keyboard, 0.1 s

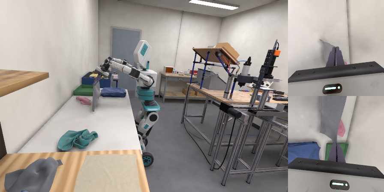R -527 345 1797, -51 86 -9, -85 -51 -15, 2. L -457 345 1393, -50 86 -9, -85 -51 -15, 4. Base. Camera 1455, 3 29 96, 100 -9 0

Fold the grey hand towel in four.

R> d9 f10 w1 l1 x2 L> d9 f10 w1 l1 x4
